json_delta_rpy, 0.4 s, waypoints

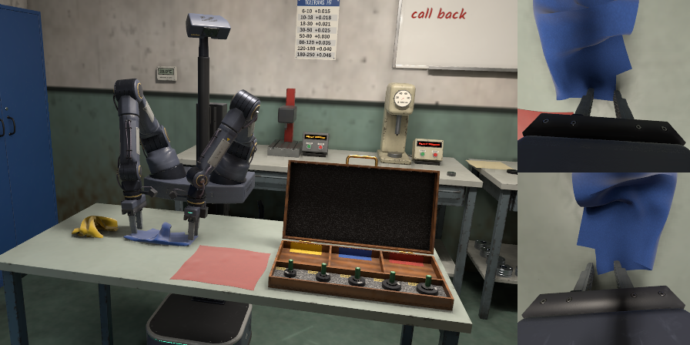R 430 -120 14, 0 8 -100, 100 -1 -1, 37. L 434 107 14, 0 -8 -100, -100 1 0, 36. Base. Camera 1871 603 636, -96 -17 -24, -18 98 3

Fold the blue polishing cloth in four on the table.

{"right": {"position": {"x": 6.4, "y": 1.0, "z": 5.0}, "rotation": {"roll": -4.0, "pitch": -0.1, "yaw": -0.1}, "grip": 0.38}, "left": {"position": {"x": 5.9, "y": 2.9, "z": 5.3}, "rotation": {"roll": 4.0, "pitch": -0.1, "yaw": 0.0}, "grip": 0.39}, "base": {"forward": -0.2, "left": -0.2, "turn_left": 0.0}}
